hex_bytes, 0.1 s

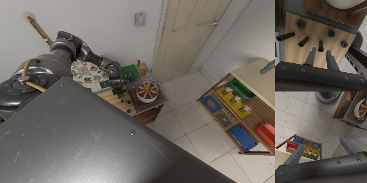R 526 277 225, 0 100 0, -85 0 53, 110. L -136 704 371, 0 100 0, 43 0 -90, 32. Base. Head 32 59. Camera 814, 0 86 51, 100 0 0

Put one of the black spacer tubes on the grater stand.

8008008008008008000007FE808832800800800B5E800800800800800
